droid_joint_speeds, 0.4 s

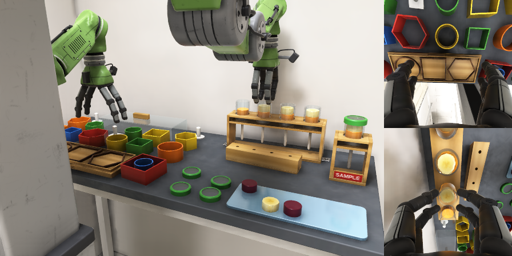R joints -2 30 33 45 127 138 -50, 636 -176 174, 0 0 -100, -100 0 0, 34, tips 19 -25 146, 18 25 146, -18 25 146, -18 -25 146. L joints 12 -35 68 82 115 154 -167, 394 263 137, 0 0 -100, 0 -100 0, 126, tips 18 74 147, 18 -74 147, -18 -74 147, -18 74 147. Torso joints 816. Base. Camera -295 -391 387, 85 43 -31, 44 -90 -2

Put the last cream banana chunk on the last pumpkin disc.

[0.01, -0.09, 0.16, 0.00, -0.11, 0.15, -0.12, 0.73, 0.000, 0.000, 0.000, 0.000, 0.000, 0.000, 0.000, 0.000, 0.000, 0.000, 0.000, 0.000, 0.00, 0.00, 0.00, 0.00, 0.00, 0.00, 0.00, 0.00, 0.000, 0.000, 0.000, 0.000, 0.000, 0.000, 0.000, 0.000, 0.000, 0.000, 0.000, 0.000, 0.000, 0.000, 0.000, 0.000]
